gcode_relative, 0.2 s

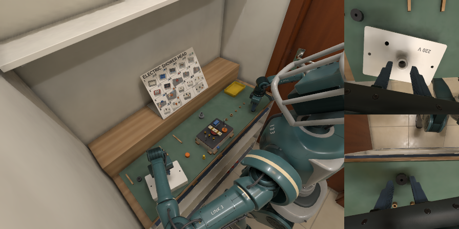R 346 -348 49, 0 0 -100, -21 98 0, 35. L 404 413 105, 0 0 -100, -28 -96 0, 40. Base. Camera 48 534 936, 56 -38 -74, -66 -74 -13

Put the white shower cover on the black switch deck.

T2 G91 G1 X0.0 Y0.3 Z-3.2
